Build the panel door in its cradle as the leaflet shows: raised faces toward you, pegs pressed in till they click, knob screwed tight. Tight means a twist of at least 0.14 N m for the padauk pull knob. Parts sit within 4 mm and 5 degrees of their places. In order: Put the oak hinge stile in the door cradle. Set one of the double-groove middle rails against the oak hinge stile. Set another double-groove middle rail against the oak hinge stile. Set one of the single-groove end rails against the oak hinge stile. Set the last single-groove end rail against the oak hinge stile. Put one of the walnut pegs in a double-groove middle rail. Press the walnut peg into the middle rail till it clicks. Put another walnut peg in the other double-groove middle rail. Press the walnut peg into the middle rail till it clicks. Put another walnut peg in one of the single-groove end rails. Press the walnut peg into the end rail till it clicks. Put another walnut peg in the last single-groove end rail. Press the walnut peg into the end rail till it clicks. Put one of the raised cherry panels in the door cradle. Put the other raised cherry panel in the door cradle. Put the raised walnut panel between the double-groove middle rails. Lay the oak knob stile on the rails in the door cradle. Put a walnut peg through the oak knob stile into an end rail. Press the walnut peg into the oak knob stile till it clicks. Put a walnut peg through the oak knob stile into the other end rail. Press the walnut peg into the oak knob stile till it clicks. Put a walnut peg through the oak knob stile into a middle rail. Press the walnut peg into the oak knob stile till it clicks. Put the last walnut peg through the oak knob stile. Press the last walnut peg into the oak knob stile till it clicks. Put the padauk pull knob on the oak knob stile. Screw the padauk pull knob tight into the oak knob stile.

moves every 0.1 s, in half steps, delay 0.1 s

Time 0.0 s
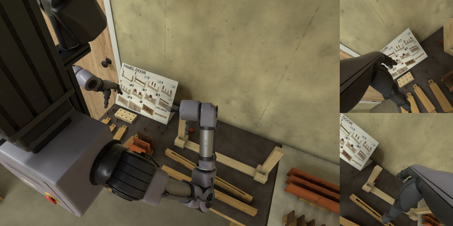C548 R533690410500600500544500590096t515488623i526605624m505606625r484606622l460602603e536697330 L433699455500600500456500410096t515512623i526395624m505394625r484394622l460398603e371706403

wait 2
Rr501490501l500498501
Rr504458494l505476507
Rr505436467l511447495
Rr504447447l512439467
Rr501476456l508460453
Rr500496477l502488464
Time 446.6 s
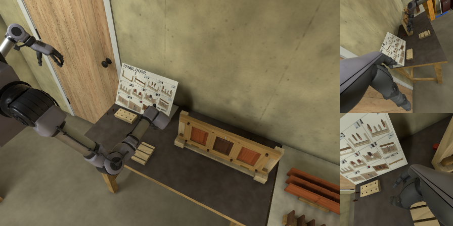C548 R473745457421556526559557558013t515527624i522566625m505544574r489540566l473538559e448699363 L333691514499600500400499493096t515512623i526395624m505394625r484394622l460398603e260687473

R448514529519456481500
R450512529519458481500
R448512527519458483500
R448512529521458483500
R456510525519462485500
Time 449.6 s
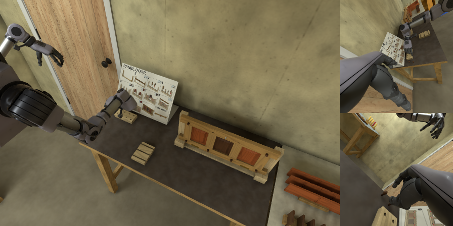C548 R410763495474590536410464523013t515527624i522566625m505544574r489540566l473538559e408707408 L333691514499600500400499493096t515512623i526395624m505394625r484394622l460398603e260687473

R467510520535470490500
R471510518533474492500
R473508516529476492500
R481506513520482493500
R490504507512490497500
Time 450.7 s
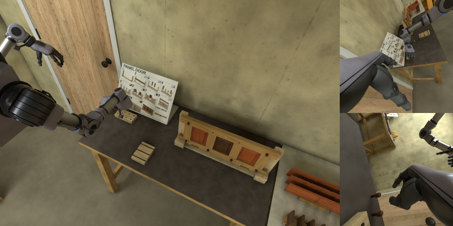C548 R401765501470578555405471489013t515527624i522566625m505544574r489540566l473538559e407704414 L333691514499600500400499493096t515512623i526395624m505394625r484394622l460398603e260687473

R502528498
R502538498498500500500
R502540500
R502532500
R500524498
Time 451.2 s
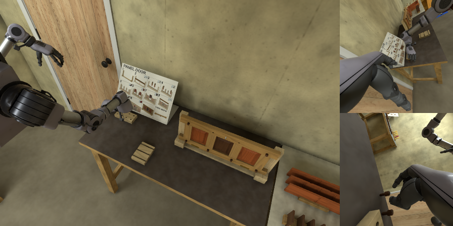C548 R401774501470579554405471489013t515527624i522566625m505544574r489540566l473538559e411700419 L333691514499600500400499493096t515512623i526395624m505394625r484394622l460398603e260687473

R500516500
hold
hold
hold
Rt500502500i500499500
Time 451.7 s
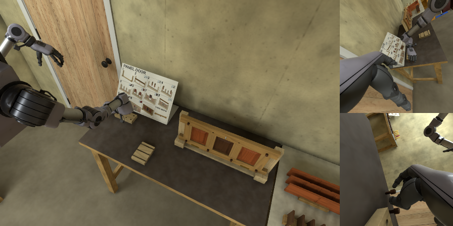C548 R401777501470579554405471489013t515527624i522566625m505544574r489540566l473538559e412698421 L333691514499600500400499493096t515512623i526395624m505394625r484394622l460398603e260687473

Rt500505500i500496500
hold
Rt500504500i500495500
Rt500504500i500495500
Ri500495500
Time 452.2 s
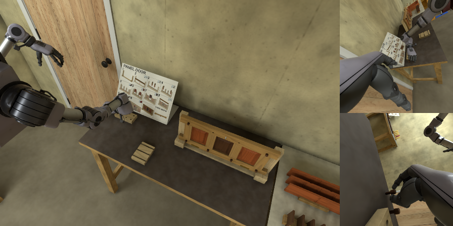C548 R401777501470579554405471489004t515533624i522560626m505544574r489540566l473538559e412698421 L333691514499600500400499493096t515512623i526395624m505394625r484394622l460398603e260687473

Rt500504500i500495500
Rt499500500i500499500
Rt500504499i499495498m500500499r500500499l500500499
Rt501505498m500500497r500500497l500500497
Rt501507498i499493498
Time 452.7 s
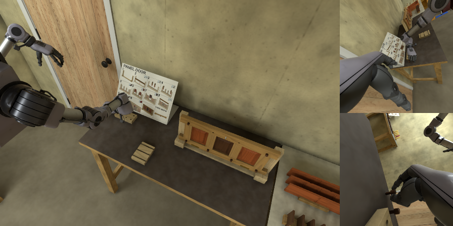C548 R401777501470579554405471489002t515534624i521558625m505544573r489540566l473538559e412698421 L333691514499600500400499493096t515512623i526395624m505394625r484394622l460398603e260687473

Rm500500497r500500497
Rm500500497r500500497l500500498
Rm500500497
Rm500500497r500501497l500501498
Rt502508498i500493497m500500497
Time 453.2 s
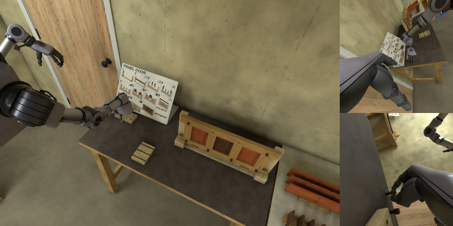C548 R401777501470579554405471489001t514534624i521557626m505544568r489540560l473538555e412698421 L333691514499600500400499493096t515512623i526395624m505394625r484394622l460398603e260687473

R500492500t502509498i499492497m500500497r500501498l500501498
R500484500m500500497r500501498l500501498
R502472498500502500500r500501498
R506460494496504500500m500501498r500501498l500501498
R517460487488510501500
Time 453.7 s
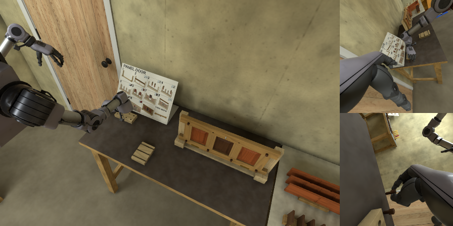C548 R402772500471579554405471490001t515535624i521557626m505544564r488542558l472539552e410701417 L333691514499600500400499493096t515512623i526395624m505394625r484394622l460398603e260687473

R529466482482516503500
R544476475474522504500
R550484471468528506500
R554488469465530508500
R556490467465532508500
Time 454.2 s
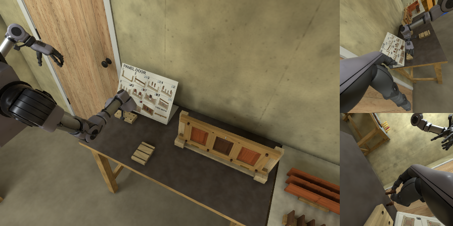C548 R412765493477589539407468516001t515535624i521557626m505545563r488543557l472540551e409707408 L333691514499600500400499493096t515512623i526395624m505394625r484394622l460398603e260687473

R558490467466532506500
R556492467466532506500
R556490467467534508500
R560490465467536508500
R558492465467534508500
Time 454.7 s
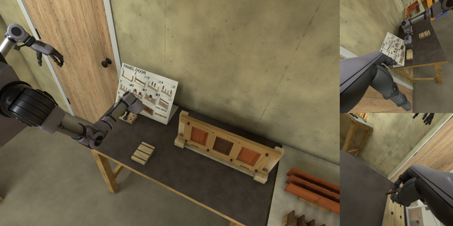C548 R428762483478596516420473554001t515535624i521557626m505545563r488543557l472540551e416709400 L333691514499600500400499493096t515512623i526395624m505394625r484394622l460398603e260687473

R558492467467536508500
R558490467469538508500
R556492467471538508500
R552492469471538508500
R550492471471540508500
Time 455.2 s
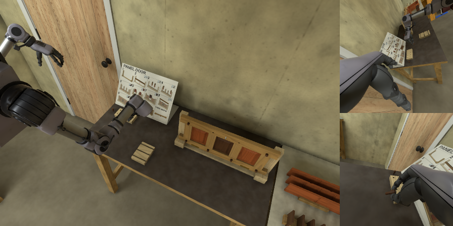C548 R445760472471596494450490586001t515535624i521557626m505545563r488543557l472540551e427708391 L333691514499600500400499493096t515512623i526395624m505394625r484394622l460398603e260687473

R548492473473542508500
R548490471473542508500
R548492469473542508500t503509497i499491497m500500499r500501499
R550492469476544507500
R550492469478544507500
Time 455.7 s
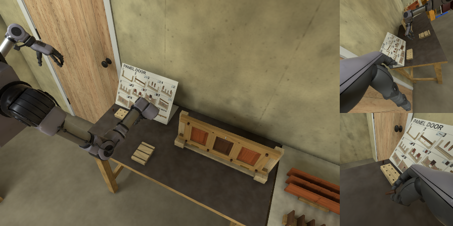C548 R457757464460591485484509598001t515535624i521557626m505545563r488543556l472540551e433707384 L333691514499600500400499493096t515512623i526395624m505394625r484394622l460398603e260687473

R550492469477544509500
R550492469479544509500
R550490469482544507500
R550490467482546507500
R546492467484544507500
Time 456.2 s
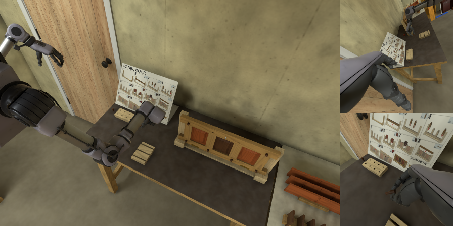C548 R470755456448584488524528593001t515535624i521557626m505545562r488543556l472540551e440704375 L333691514499600500400499493096t515512623i526395624m505394625r484394622l460398603e260687473

R529496480492528504500
hold
hold
hold
R525494483492520504500
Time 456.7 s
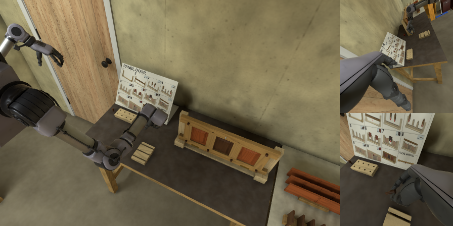C548 R475754452444582493539534586001t515535624i521557626m505545562r488543556l472540551e443702370 L333691514499600500400499493096t515512623i526395624m505394625r484394622l460398603e260687473

R550488469486540507500
R562484462488546507500
R564484462490546507500
R568482460490546505500
R572478460492546506500
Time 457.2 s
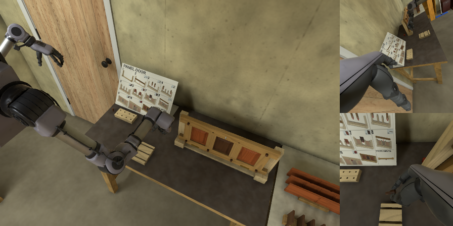C548 R489750444438578506564545562001t515535624i521557626m505545562r488543556l472540551e450697363 L333691514499600500400499493096t515512623i526395624m505394625r484394622l460398603e260687473

R570480460494546504500
R569480458494546504500
R571480458496546504500
R570480460496546504500
R570478460498548504500
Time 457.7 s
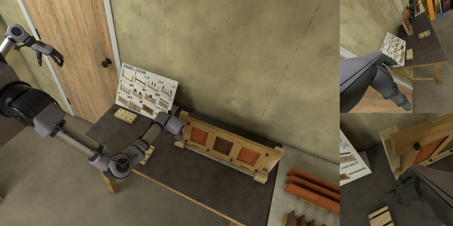C548 R510744432444576531583552523001t515535624i521557626m505545562r488543556l472540551e460685351 L333691514499600500400499493096t515512623i526395624m505394625r484394622l460398603e260687473

R566478464500548502500
R562478466502548502500
R560478469504548502500
R556478471506548502500
R556478473506548502500
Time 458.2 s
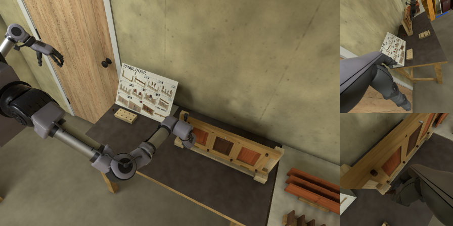C548 R528738424461574555583554486001t515535624i521557626m505545562r488543556l472540551e465676345 L333691514499600500400499493096t515512623i526395624m505394625r484394622l460398603e260687473

R558478473506548502500
R556478475508548500500
R558478473512548501500
R558478473512546501500
R558476473514546501500
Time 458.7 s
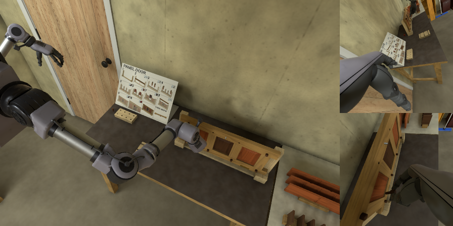C548 R543732418487568572570558458001t515535624i521557626m505545562r488543556l472540551e467671342 L333691514499600500400499493096t515512623i526395624m505394625r484394622l460398603e260687473

R555478477516546501500
R551484483512540501500t501508498
R544488495510532499500
R532494506508520498500
R521500513504510500500
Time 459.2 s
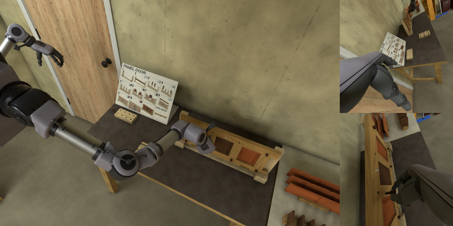C548 R558727414514559579552564443001t515535624i521557626m505545562r488543556l472540551e468671345 L333691514499600500400499493096t515512623i526395624m505394625r484394622l460398603e260687473

R511502513
R505504510
hold
hold
hold
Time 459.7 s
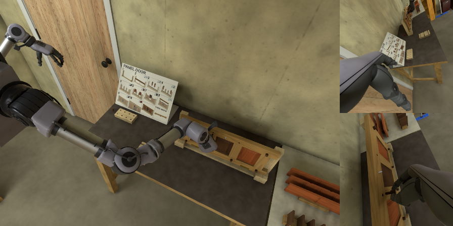C548 R561727416516559580550565443001t515535624i521557626m505545562r488543556l472540551e468675351 L333691514499600500400499493096t515512623i526395624m505394625r484394622l460398603e260687473

R500500502
R502500504502496498500
R504500506502494498500
R504500506502494498500
R504500506
R502502504
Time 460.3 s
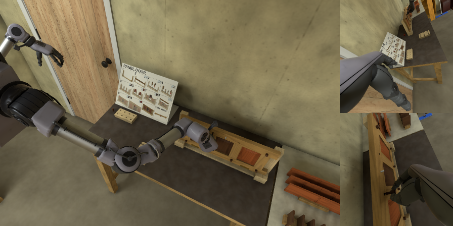C548 R561727418513557581553565445001t515535624i521557626m505545562r488543556l472540551e468675352 L333691514499600500400499493096t515512623i526395624m505394625r484394622l460398603e260687473

R502500506
R502500506
R502500504
R504500506
R504500506
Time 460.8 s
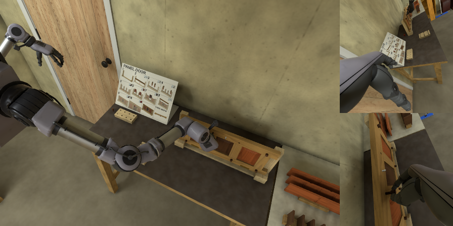C548 R562727419513557581553565445001t514535624i521557626m505545562r488543556l472540551e468676355 L333691514499600500400499493096t515512623i526395624m505394625r484394622l460398603e260687473

R500498500
hold
Rt504508498
hold
hold
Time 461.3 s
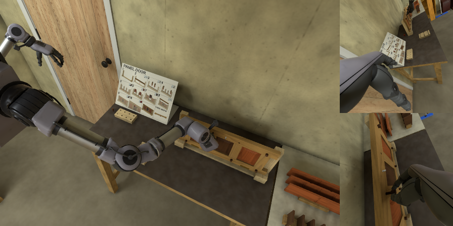C548 R562727419513557581553565446001t514535624i521557626m505545562r488543556l472540551e468676355 L333691514499600500400499493096t515512623i526395624m505394625r484394622l460398603e260687473

hold
R498500498
R498500496
R496500492500498500500
R495502490
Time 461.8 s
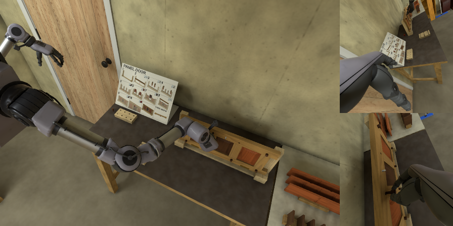C548 R561727418513557581553565446001t516535624i521557626m505545562r488543556l472540551e468676354 L333691514499600500400499493096t515512623i526395624m505394625r484394622l460398603e260687473

R495502490
R496500492
R498498496502498500500
R500500500
hold
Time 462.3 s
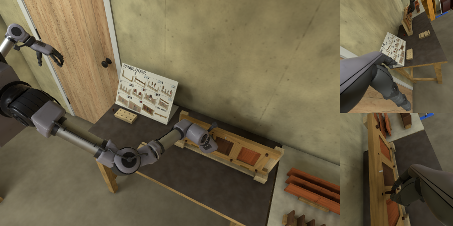C548 R560727416512557582554565447001t516535624i521557626m505545562r488543556l472540551e468674350 L333691514499600500400499493096t515512623i526395624m505394625r484394622l460398603e260687473

hold
hold
R502500502498498500500
R504500504498494500500
R504498506500490502500
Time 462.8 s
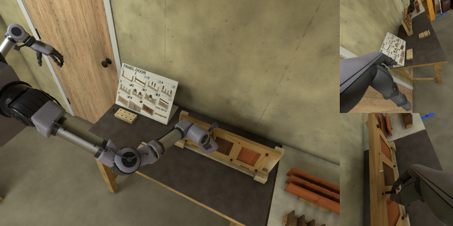C548 R561727417511557581555565447001t516535624i521557626m505545562r488543556l472540551e468674351 L333691514499600500400499493096t515512623i526395624m505394625r484394622l460398603e260687473

R506498506500490502500
R506500506t501509497
R502500506
R502500504
R504500504
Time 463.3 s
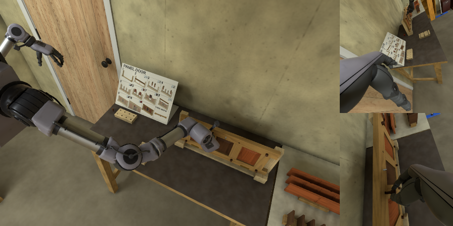C548 R561727418506557582557565450001t515535624i521557626m505545562r488543556l472540551e469674355 L333691514499600500400499493096t515512623i526395624m505394625r484394622l460398603e260687473

R504500506
R502500506
R500500500
hold
hold
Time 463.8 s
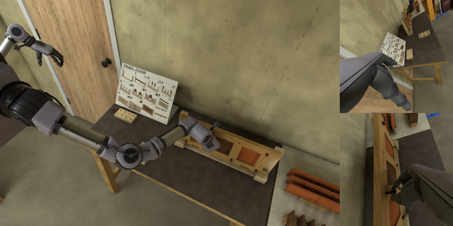C548 R562727419506557582557565450001t515535624i521557626m505545562r488543556l472540551e469675356 L333691514499600500400499493096t515512623i526395624m505394625r484394622l460398603e260687473

hold
hold
hold
R496500496
R494498492
R495498488
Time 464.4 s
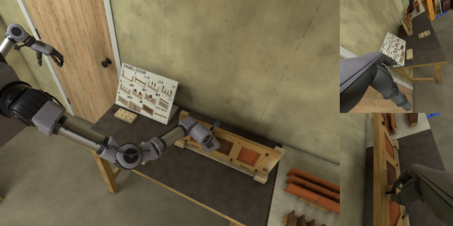C548 R561727418506557582557565450001t515535624i521557626m505545562r488543556l472540551e469674354 L333691514499600500400499493096t515512623i526395624m505394625r484394622l460398603e260687473

R495500488498498498500
hold
R498500498500500500500
hold
hold
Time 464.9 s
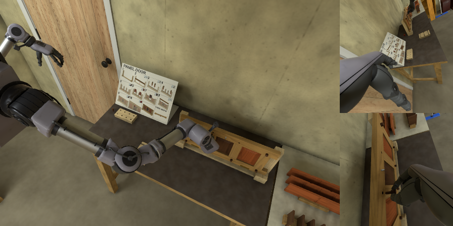C548 R560727416506558582558565450001t515535624i521557626m505545562r488543556l472540551e469673351 L333691514499600500400499493096t515512623i526395624m505394625r484394622l460398603e260687473

hold
R502500502
R502502506498502502500
R502504508498504502500
R501504510498504502500
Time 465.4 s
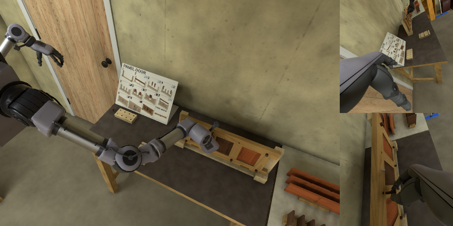C548 R561727417506558581557565449001t515535624i521557626m505545562r488543556l472540551e469674353 L333691514499600500400499493096t515512623i526395624m505394625r484394622l460398603e260687473

R502502508
R504500506500502500500
R504502504
R502500506
R502498506
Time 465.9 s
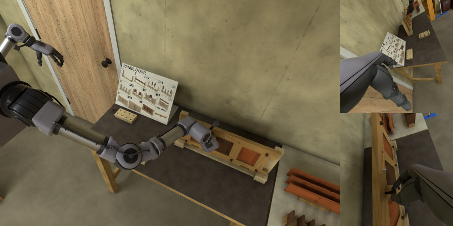C548 R561728419508559581555565448001t515535624i521557626m505545562r488543556l472540551e469676356 L333691514499600500400499493096t515512623i526395624m505394625r484394622l460398603e260687473

R504500504
R504500504
R502500506
R502500506
R502500506
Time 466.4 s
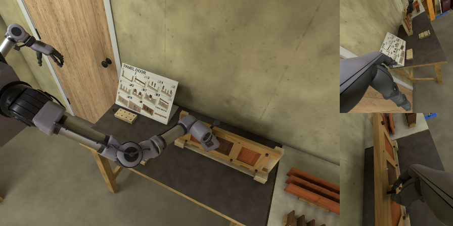C548 R562728420508559580555565447001t515535624i521557626m505545562r488543556l472540551e469676359 L333691514499600500400499493096t515512623i526395624m505394625r484394622l460398603e260687473

R500500500
hold
hold
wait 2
Rt503508498
Rt503509498i499490496
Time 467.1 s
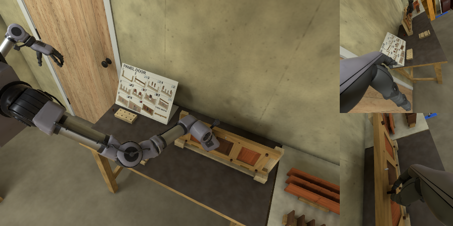C548 R562728420508559581555565447001t515535624i521557626m505545562r488543556l472540551e469676359 L333691514499600500400499493096t515512623i526395624m505394625r484394622l460398603e260687473

R500500504t504515495i499484493m500500501r500499501
R502500508t504518494i499481492
R503500510t504519493
R505498512t504516495i499484494r500500499
R504498508t502506498i500493497r500500499
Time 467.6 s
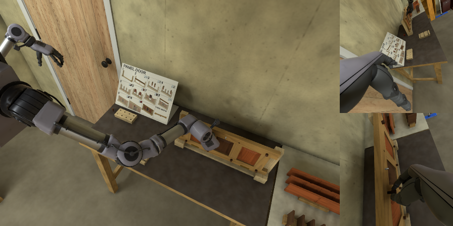C548 R562728421508559580555565447000t515536624i521556625m505545563r488543557l472540551e469676360 L333691514499600500400499493096t515512623i526395624m505394625r484394622l460398603e260687473

R500500504t501499500i500500499
R498500498
R498500496t500499500i500501500r500500501
R496498492t500499500
R495496486t500498500i500502500
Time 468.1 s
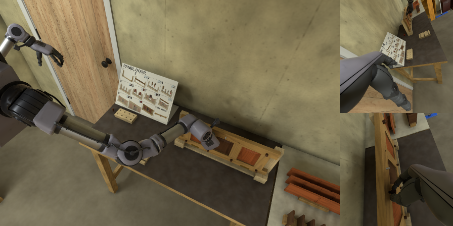C548 R562728421508559581555565448003t515534624i521559625m505545563r488543556l472540551e469677360 L333691514499600500400499493096t515512623i526395624m505394625r484394622l460398603e260687473

R495496482t500497500i500502500
R493498480t500501500i500499500m500498508r500498507l501498506
R493496482t500505500i499496500m500498511r500497510l501498508
R493498484t500505500
Rt500505500i499495500
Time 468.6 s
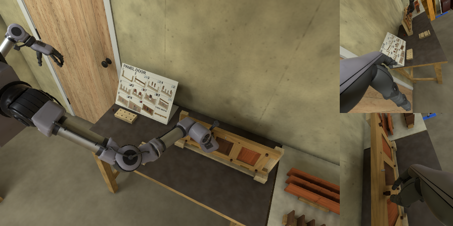C548 R561727417508559581555565447003t515533624i521559626m505543570r489540562l473538556e469674353 L333691514499600500400499493096t515512623i526395624m505394625r484394622l460398603e260687473

R500500502t500504500i499495500
R504498508t500504500i499495500
R505500510t500504500i499495500
R505502512t500504500
R505502512t501506498i500492497m500500499r500500499
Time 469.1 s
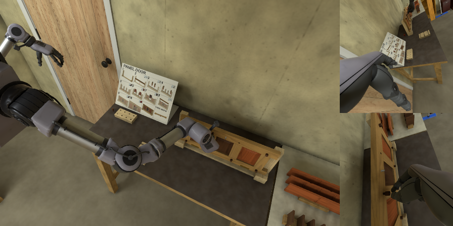C548 R561727417508559581555565448000t515540625i521552626m505543574r489540566l473538559e469675354 L333691514499600500400499493096t515512623i526395624m505394625r484394622l460398603e260687473

R507498512t502513495i499486494m500500497r500500497l500500498
R507498514t501510497i499491497
R505500518t501504499i500501500m500500497l500500498
R505500522t503511497i499492497r500501498
R507498524i499493497l500500499
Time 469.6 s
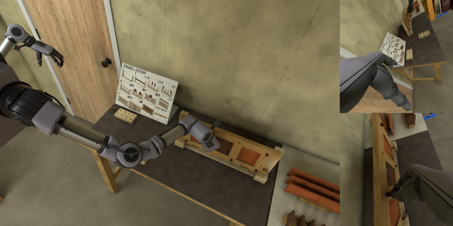C548 R562727419508559580555565447000t513540624i520548625m505543571r489540564l473538557e469675358 L333691514499600500400499493096t515512623i526395624m505394625r484394622l460398603e260687473

R506498528m500500499
R505498524r500500499
hold
R501498522l500501499
hold
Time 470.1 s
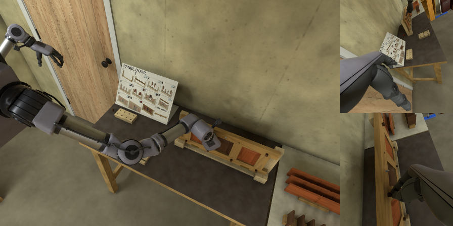C548 R564727420508560580555564447000t511541624i520547624m505543570r489540562l473538556e469676362 L333692514499600500400499493096t515512623i526395624m505394625r484394622l460398603e260687473

hold
R499498518
R497498512t504508498i500494498
R488500503500498498500t502503499i500498499
R478502495496496498500t500499500i500500501
R464510492488492497500
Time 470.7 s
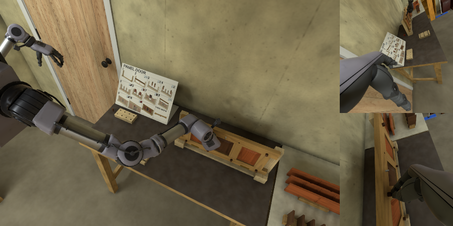C548 R563727420508560580556564447000t512541624i521548625m505543570r489540562l473539555e469676359 L333691514499600500400499493096t515512623i526395624m505394625r484394622l460398603e260687473

R452518493478486495500t500498500i500503501m500500501r500500501l500500501
R446524503470482492500t502496500i501506501m500500503r500500503l500499502
R441526515464478492500t503493500i501509501m500500504l500499503
R439528522462476492500t503490500i501510500r500500503l500499503
R437530522463476490500t501489500i501515501
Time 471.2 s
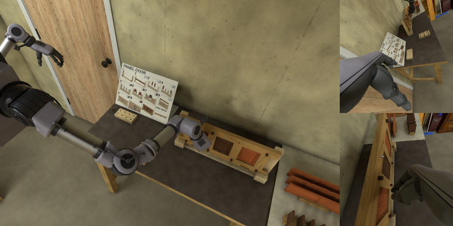C548 R550732419502576565566548443000t513536625i521553626m505543572r489540564l473538557e465680352 L333691514499600500400499493096t515512623i526395624m505394625r484394622l460398603e260687473

R437530522463478490500i501510500
R439530522462478492500t500496500m500500501
R438530524462478492500t501500500i500501499
R438530524463478490500
R439530522463478490500
